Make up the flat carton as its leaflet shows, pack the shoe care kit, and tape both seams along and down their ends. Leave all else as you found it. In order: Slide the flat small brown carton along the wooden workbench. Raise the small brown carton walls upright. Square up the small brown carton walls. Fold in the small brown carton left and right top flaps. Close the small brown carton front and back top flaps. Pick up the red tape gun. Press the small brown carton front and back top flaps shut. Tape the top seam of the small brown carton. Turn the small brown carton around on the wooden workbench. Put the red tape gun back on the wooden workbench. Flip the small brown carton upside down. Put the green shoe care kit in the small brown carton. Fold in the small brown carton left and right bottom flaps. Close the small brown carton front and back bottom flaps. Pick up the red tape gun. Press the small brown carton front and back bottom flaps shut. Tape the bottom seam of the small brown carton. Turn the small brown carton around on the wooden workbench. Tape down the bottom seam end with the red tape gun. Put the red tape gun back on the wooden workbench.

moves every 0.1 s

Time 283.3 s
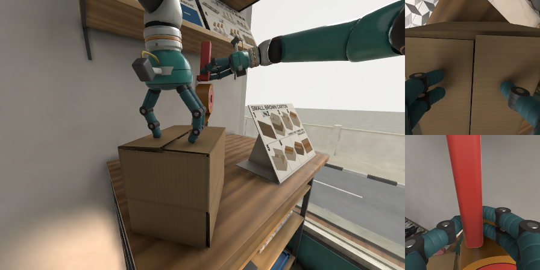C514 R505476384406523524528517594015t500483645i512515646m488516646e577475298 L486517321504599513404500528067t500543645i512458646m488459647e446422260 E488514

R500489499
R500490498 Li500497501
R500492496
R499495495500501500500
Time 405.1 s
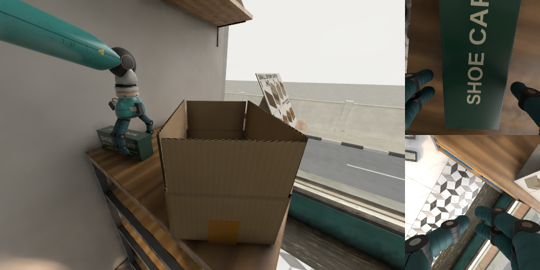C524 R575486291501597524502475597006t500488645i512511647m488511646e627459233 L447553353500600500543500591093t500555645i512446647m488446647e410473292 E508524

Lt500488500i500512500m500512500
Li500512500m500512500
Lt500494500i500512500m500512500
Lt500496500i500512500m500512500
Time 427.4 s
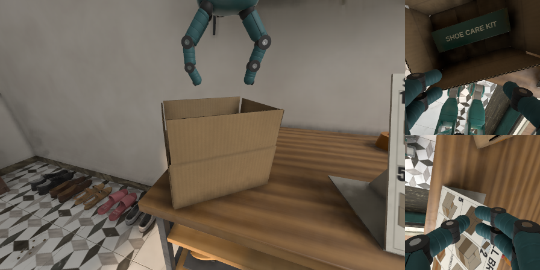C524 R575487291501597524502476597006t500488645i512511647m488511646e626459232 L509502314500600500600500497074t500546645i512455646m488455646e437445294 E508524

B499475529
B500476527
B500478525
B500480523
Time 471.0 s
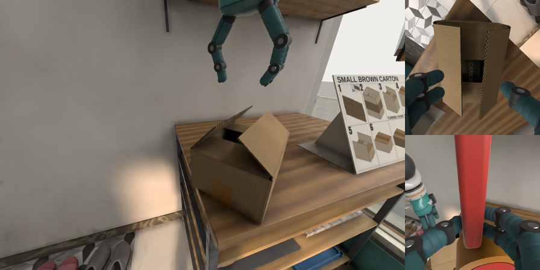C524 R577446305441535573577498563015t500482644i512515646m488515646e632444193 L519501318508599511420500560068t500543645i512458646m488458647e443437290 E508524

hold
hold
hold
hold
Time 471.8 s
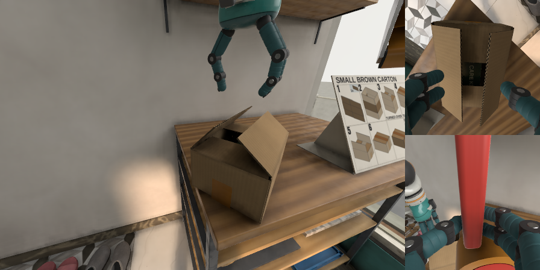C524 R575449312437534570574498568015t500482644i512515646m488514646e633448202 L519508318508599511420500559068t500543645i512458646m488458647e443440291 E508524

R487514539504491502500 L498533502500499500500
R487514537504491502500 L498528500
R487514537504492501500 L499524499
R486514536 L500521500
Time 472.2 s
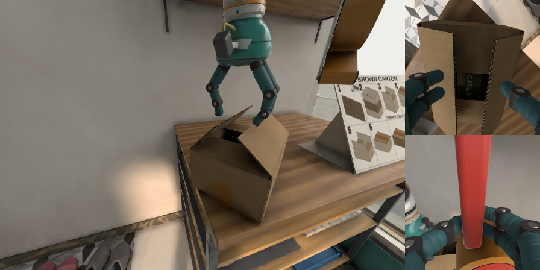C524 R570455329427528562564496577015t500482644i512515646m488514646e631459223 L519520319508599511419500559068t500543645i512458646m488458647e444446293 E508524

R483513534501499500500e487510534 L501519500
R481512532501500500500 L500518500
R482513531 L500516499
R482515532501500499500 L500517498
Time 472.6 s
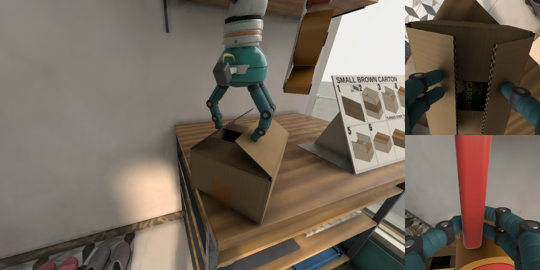C524 R562462343426528561563496578015t500482644i512515646m488514646e625465238 L519528319508599511419500559069t500543645i512458646m488458647e445450294 E508524

R482514532 L501516499
R477519529502501499500 L500514499
R474526524502501499500e484510521 L499513499t500500501i500501501
R479527515502501499500 L499513499i500500501
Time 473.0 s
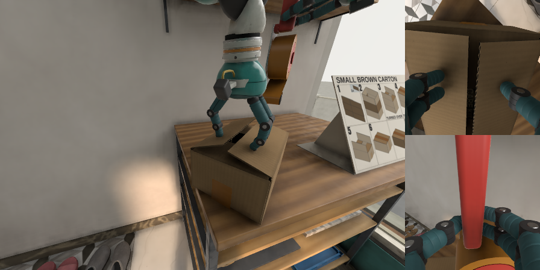C524 R552471356426528562563493578015t500482644i512515646m488514646e617469250 L519533318508599511419500559067t500543645i512459646m488458647e445453294 E508524

R487525506503500499500 L499513499
R494524500502500499500 L499511499
R498521499 L499509499i500497501
R500512500 Lt500502500i500496501
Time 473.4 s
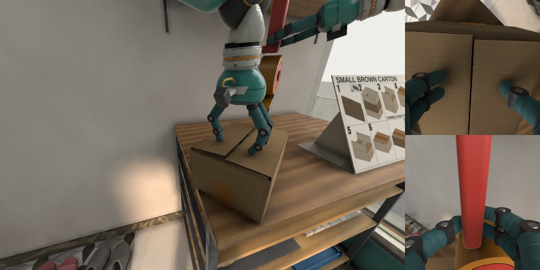C524 R549482357427527563563491577015t500482644i512515646m488514646e616475251 L519535318508599512419500559065t500541646i512461646m488458647e446454295 E508524

Lt500503500
R500498500 L499506499i500495501
Li500494501
Lt500504501
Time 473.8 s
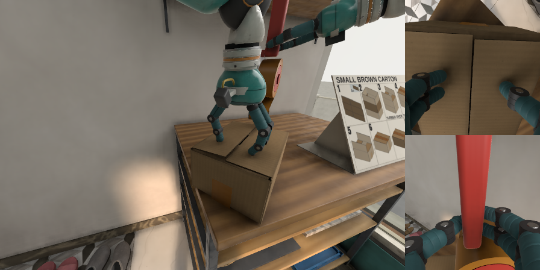C524 R549483357427527563563491577015t500482644i512515646m488514646e616476251 L519535318508599512419500559065t500542645i512461646m488458647e446454295 E508524

Li500493501
R501498501 Li500492501
hold
Lt500504500i500491501
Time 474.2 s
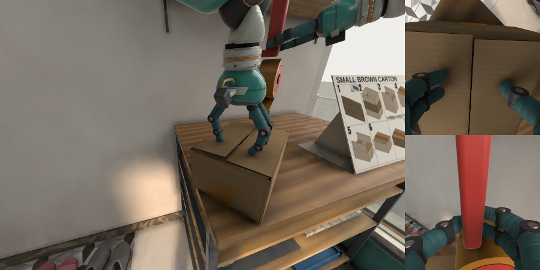C524 R549483358427527563563491577015t500482644i512515646m488514646e616476251 L519535318508599511419500559066t500542646i512461646m488458647e446454295 E508524

Li500490501
R501498500 Lt500504500
Lt500504500i500489501
L499506499
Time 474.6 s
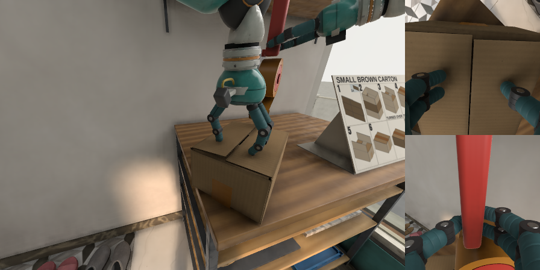C524 R549483358427527562563491577015t500482644i512515646m488514646e616476251 L519535318508599511419500559067t500543645i512460647m488458647e446454295 E508524

R500499500e499508501
Re497517502 Li500489500
Re495522503
Re493523503
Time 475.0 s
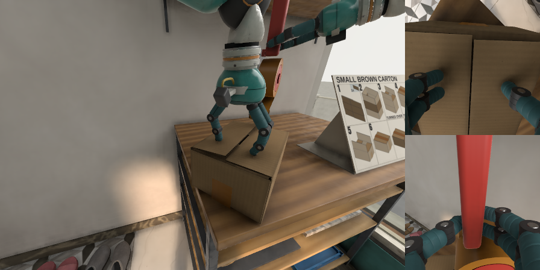C524 R549482357427527562563491577015t500482644i512515646m488514646e615482252 L519535318508599511419500559070t500544645i512456646m488458647e445454295 E508524

Re491523504
Re489523504 Lt500497500i500501500m500503500
Re488523505 Lt500493500i500506500m500505500
Re486523505 Lt500491500i500508500m500506500
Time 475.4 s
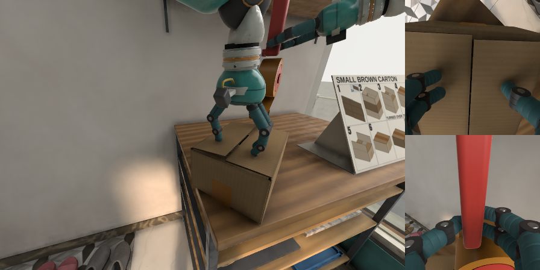C524 R549482357427527562563491577015t500482644i512515646m488514646e610492253 L519535318508599512419500559069t500544645i512455646m488460647e446454295 E508524

Re484523506 Lt500492500m500504500
Re482521506 Lt500494500i500507500m500501500
Lt500497500i500505501m500498500
Lt500498500i500504501m500497500
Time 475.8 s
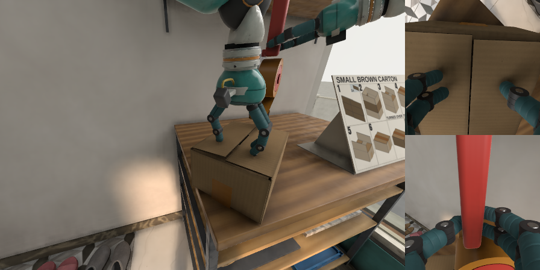C524 R549483357427527562563491577015t500482644i512515646m488514646e604500255 L519535318508599512419500559065t500542645i512457646m488463647e446454295 E508524

Re498502501 Lt500499500i500503501
Lm500498500
Lt500499500i500502500m500498500
R500500500
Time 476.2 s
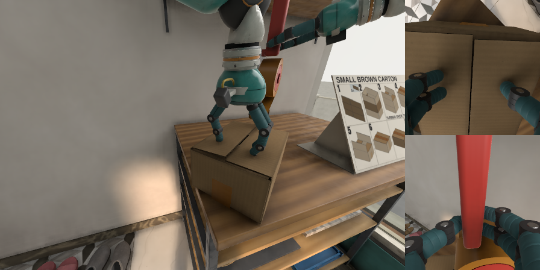C524 R549483358427527563563491577015t500482644i512515646m488514646e603501256 L519535318508599511419500559067t500543645i512457646m488460647e446454295 E508524

R499504495503501499500 L498507500500500499500
R498508491506501498500 L498508500499500499500t500499500
R496510491506501497500 L498509500
R496509494505500497500 L499509500499500500500
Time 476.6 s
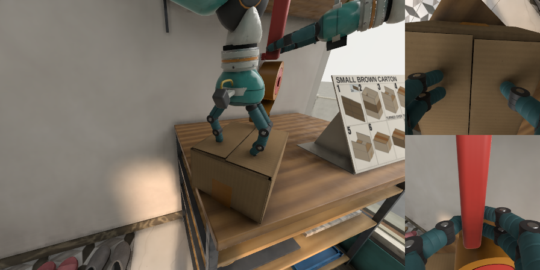C524 R548485355428525565564485576015t500482644i512515646m488514646e605505252 L519536318509599511419501559067t500543645i512457646m488459647e445455295 E508524

R497509497 Li500501501
R499507499 L498509500t500499500
R500505500
R499506499
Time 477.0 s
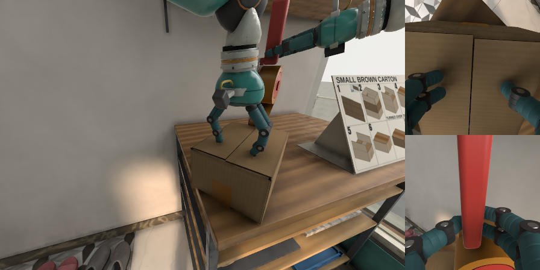C524 R547488354429525566563482575015t500482644i512515646m488514646e605507251 L519536318510599510419502559067t500543645i512458646m488459647e445455295 E508524

hold
Lm500499500
hold
hold
R497505497
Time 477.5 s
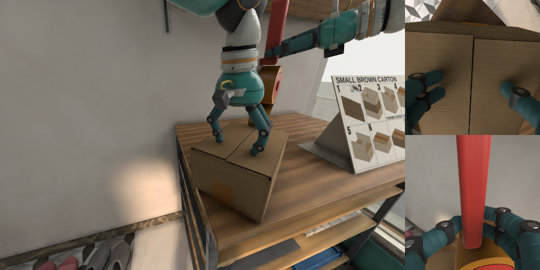C524 R547488353428524566563482575015t500482644i512515646m488514646e605508250 L520536319510599510419502559068t500543645i512458646m488459647e445455295 E508524

R494505492
R492505490
R492505490498500500500
R492506489
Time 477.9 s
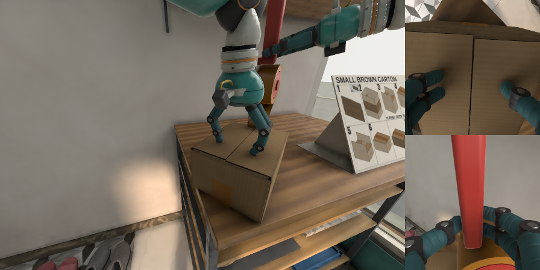C524 R544488349429524566563482575015t500482644i512515646m488515646e606509249 L519536319510599510419502559068t500543645i512458646m488459647e445455295 E508524

R491506489
R491506489
R492506489
R492506489
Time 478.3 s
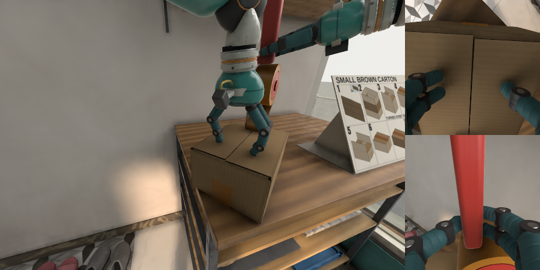C524 R540488344429524566563482575015t500483644i512515646m488515646e608511246 L519536319510599510419502559068t500543645i512458646m488459647e445455295 E508524

R492506489
R491506489
R492506489
R492507490
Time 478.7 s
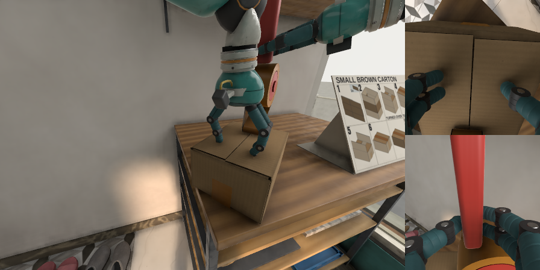C524 R536488339429524566563482575015t500483644i512515646m488515646e609512244 L519536319510599510419502559068t500543645i512458646m488459647e445455295 E508524

R492507491498500500500
R495507494
hold
hold
hold
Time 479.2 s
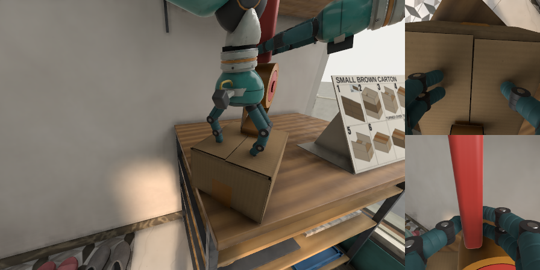C524 R535488337429524566564482575015t500482644i512515646m488515646e609513243 L519536319510599510419502559068t500543645i512458646m488459647e445455295 E508524

Rt500524489m500477490 L499500500
L498492500500501500500
L496491502500507499500
R499506500498500500500 L494494504501513498500t500501500
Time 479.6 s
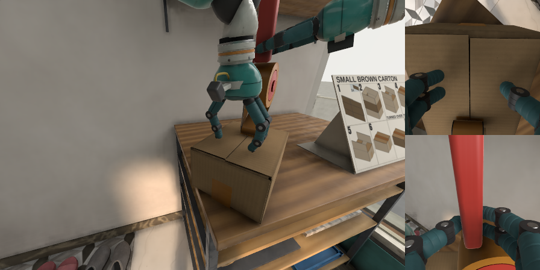C524 R535488337429524566563482575015t500482644i512515646m488515646e609512243 L518533319512599509423503564067t500542645i512458647m488459647e443454295 E508524

L493499504500515498500
L494500504500516498500
L494501503500517498500
L494500503500517497500
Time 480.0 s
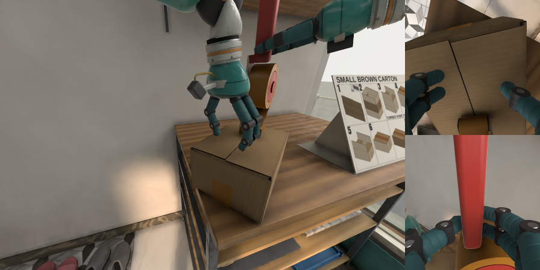C524 R535488337429524566564483575015t500482644i512515646m488514646e609512243 L516532320517598506442505581067t500543645i512458647m488459647e437456295 E508524

L493500504500516497500
L493501504500516498500
L494500504499516498500
L494499504499516498500
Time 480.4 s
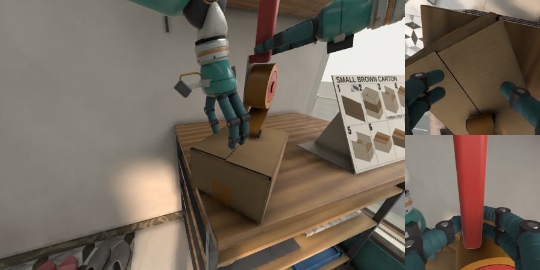C524 R535488337429524566564483575015t500482644i512515646m488514646e609512243 L513532322521598501463507593067t500543645i512458647m488459647e432458295 E508524

L493499504500516497500
L493500504500516497500
L492500504500516498500
L493500504500517498500
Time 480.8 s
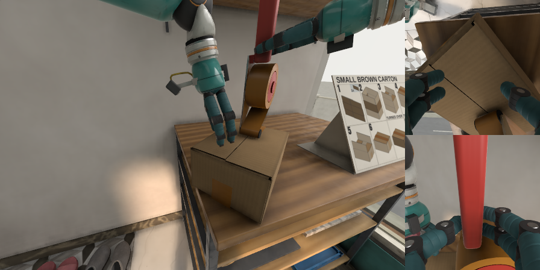C524 R535488337429524566564483575015t500482644i512515646m488514646e609512243 L510531323525597496487508599067t500543645i512458647m488459647e429461295 E508524

L495501504500518497500
L496501505500518497500
L497501505500518497500
L497502504500518498500
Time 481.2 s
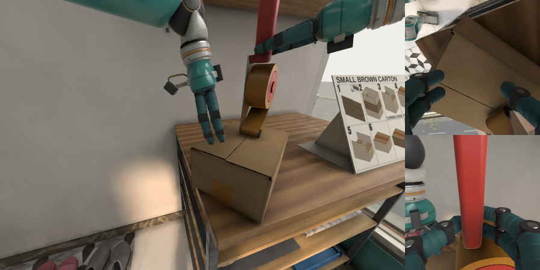C524 R535488337429524566564483575015t500482644i512515646m488514646e609512243 L508531325527596489515508599067t500543645i512458647m488459647e427465295 E508524

L497502504500519498500
L497502504500519497500
L497501504500519497500
L497501505500519497500
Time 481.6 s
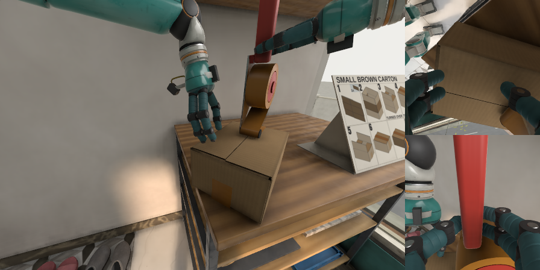C524 R535488337429524566564483575015t500482644i512515646m488514646e609512243 L507532326526595481542506590067t500543645i512458647m488459647e429468296 E508524

L498501505500519497500
L498502504500517498500
L498507502500510499500
L499512500
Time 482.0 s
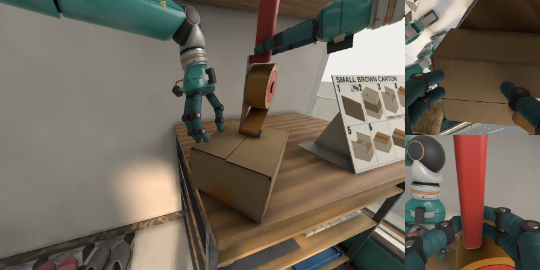C524 R535488337429524566564483575015t500482644i512515646m488514646e609513243 L506534328525594476559505580067t500543645i512458647m488459647e432471296 E508524

L500512500
L501510501
L501507501
hold
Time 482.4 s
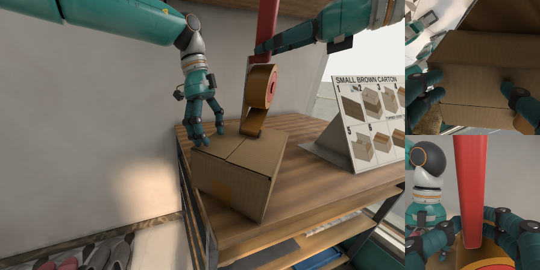C524 R535488337429524566564483575015t500482644i512515646m488514646e609513243 L506535328525594476559505580068t500543645i512457646m488459647e433472296 E508524

Lt500501501
hold
R500506500 Li500502501
R497506497
R495506494 L500507500500501500500i500503501
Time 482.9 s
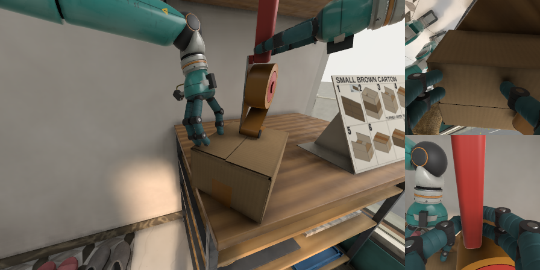C524 R534488336429524566564483575015t500482644i512515646m488515646e609513243 L506535328525594476559505580068t500542645i512457646m488459647e433472296 E508524

R494506492
R493506491
R493506491 Li500504501
R493505491
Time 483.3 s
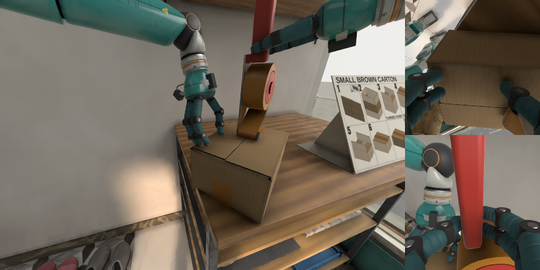C524 R531488332429524566564483575015t500482644i512515646m488515646e609514242 L506535328525594476560505580068t500542645i512457646m488459647e433472296 E508524

R493505492 Lt500502500
R492505492 Li500505501
R492505492t500525488i500479490m500478491
R492505491 Lt500502501
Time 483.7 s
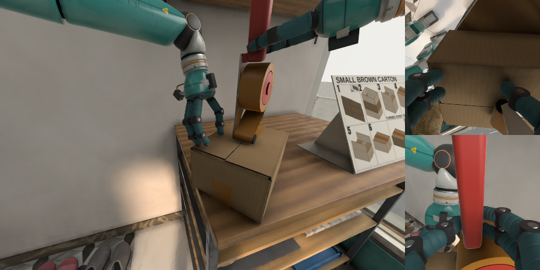C524 R528488328429524566564483575015t500482644i512515646m488515646e609515241 L506535328525594476560505580068t500543645i512457646m488459647e433472296 E508524

R492504491
R493504491 Li500505501
R493505491
R493505491 Lt500502500
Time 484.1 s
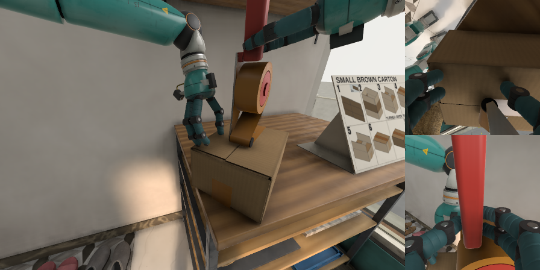C524 R525488323429524566564483575015t500482644i512515646m488515646e609516240 L506535328525594476560505580068t500543646i512457647m488459647e433472296 E508524

R492505491
R492505491 Li500506501
R492505491e500502498
R492505490
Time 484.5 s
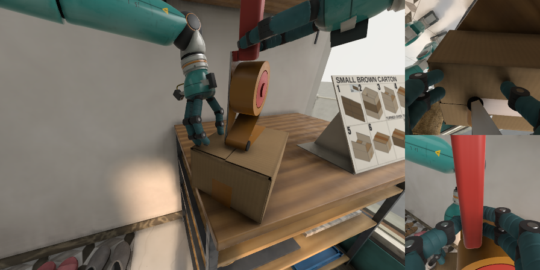C524 R521488319429524566564483575015t500482644i512515646m488515646e608517240 L506535328524594476560505580068t500543646i512457647m488459647e433472296 E508524

R492505491499500499500 Li500506500
R492504491
R492504491 Lt500502500
R492505491500500500500
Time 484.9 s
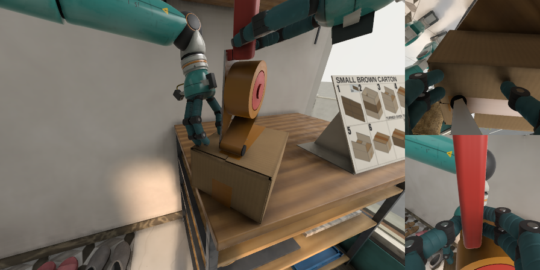C524 R518488315429524566564482575015t500482644i512515646m488515646e607518240 L506535328525594476560505580068t500543646i512458647m488459647e433472296 E508524

R492505491
R492505491
R492505491 Li500506500
R493505491 Lt500501500
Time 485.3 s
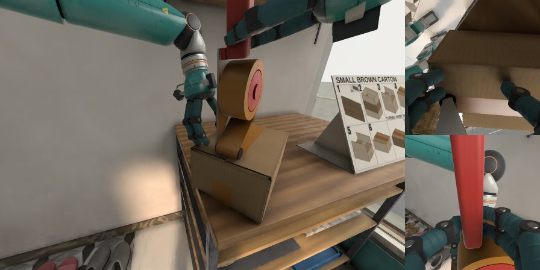C524 R514488310429524566564482575015t500482644i512515646m488515646e605520240 L506535328525594476560505580068t500543646i512458647m488459647e433472296 E508524

R496505494
hold
Li500507500
Lt500501500
hold
R499505502 L500507501500499500500
R499505503499499499500 L499507502 B499501498
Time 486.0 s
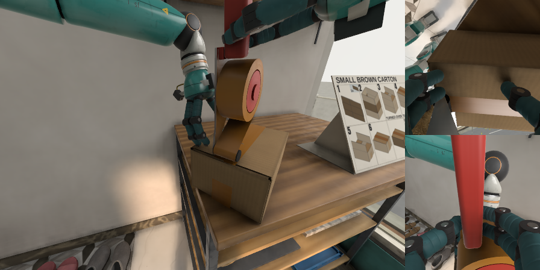C524 R513488309429524566563482575015t500482644i512515646m488515646e605521240 L506535328525594476560505580068t500543645i512458646m488459647e433472296 E508524

R499505503 L499507503 B498502496
R499505504 L498507503500499500500 B497503495
R499505505499499500500 L498507504500498500500i500507501 B497503494
R499505506499498500500 L497507505 B496504492
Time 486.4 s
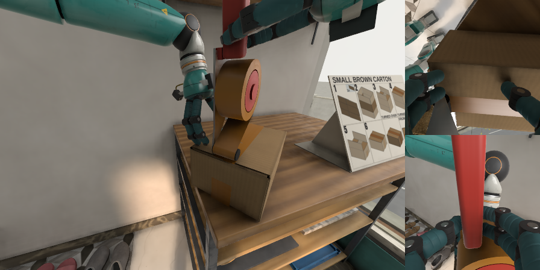C524 R513488310428524565562481576015t500482644i512515646m488515646e605520240 L506535329525594476558505581068t500543645i512458646m488459647e433472296 E508524

R499505507498498500500 L497507505500498500500 B495505490
R498505507498498499500 L496507505500498500500 B495506489
R497505508499498499500 L496507506500497499500 B494507488
R498505509499497500500 L496507507501497499500 B493507487
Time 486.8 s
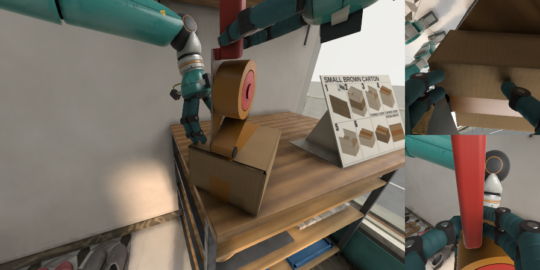C524 R512488313426524562560482578015t500482644i512515646m488515646e605519242 L504535331526594476556506583068t500544645i512458647m488459647e433472296 E508524

R497505509499497500500 L495507508501497500500 B493507486
R497505509499497499500 L495507508501497500500 B493508485
R497505510499497499500 L495507508500496499500t500499500i500506500 B492509484
R496505511499496500500 L494507509500496499500 B491510482
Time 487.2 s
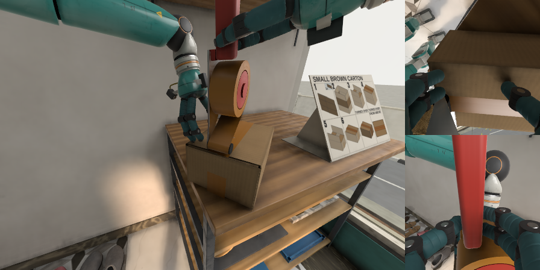C524 R511488316423524559556482581015t500482644i512515646m488515646e604517244 L502535334527594478552506585068t500544645i512458647m488459647e432472296 E508524

R496505511499496500500 L494507509501496500500 B491510481
R496505512499496499500 L493507509501496500500 B490511480
R496505512499496499500 L493507510500496500500 B490511480
R495505512499496500500 L492507510500495499500 B490511479
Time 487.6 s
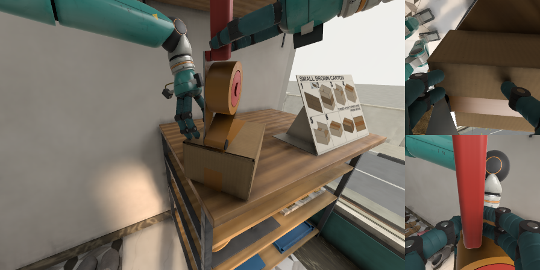C524 R509488321419524554551482584015t500482644i512515646m488515646e603515247 L499535338528594479547505588068t500543645i512458647m488459647e432472296 E508524

R495505512499496500500 L492507509501495499500 B489511479
R495505513499496499500 L492507510500495500500t500499501 B489512478
R494505513499495499500 L492507510500495500500 B489513477
R494505513499495500500 L492507510500495500500 B489513477
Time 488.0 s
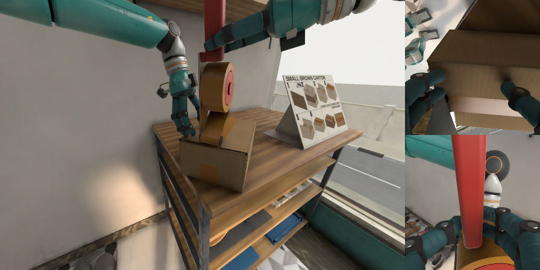C524 R507488325416524548545482587015t500482644i512515646m488515646e600513251 L495535342529594482541505591067t500543646i512459647m488459647e430473296 E508524

R493505513499496500500 L491507509500496500500i500505500 B488512477
R494505513499496499500 L491507509500496500500 B488512477
R494505512499495499500 L491507509500495500500i500504500 B489513477
R493505512499495499500 L491507509500495500500 B489513477
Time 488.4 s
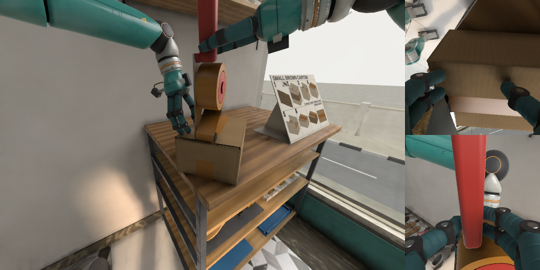C524 R504488330413524543539482590015t500482644i512515646m488515646e596511256 L491535346530594484534505594067t500543646i512460646m488459647e429473296 E508524

R492505513499495500500 L491507509500495500500 B489513477
R493505512499495500500 L490507508500495500500 B488512477
R493505512499496499500 L490507508499495500500i500503501 B488512477
R492505511499496499500 L491507508499495500500 B489512477
